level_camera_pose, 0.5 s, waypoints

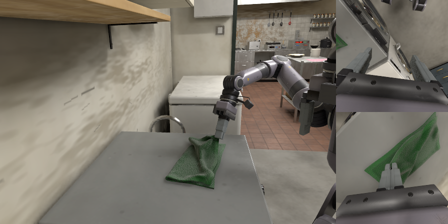R 180 373 846, -31 87 -39, -55 -49 -67, 4. L 328 214 463, 0 100 0, 58 0 -82, 94. Camera 434, -1 31 95, 100 4 0
R545593461469587461445451433004 L582554366500600500558500418094

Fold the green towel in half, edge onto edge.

R551601465470587460453450427004
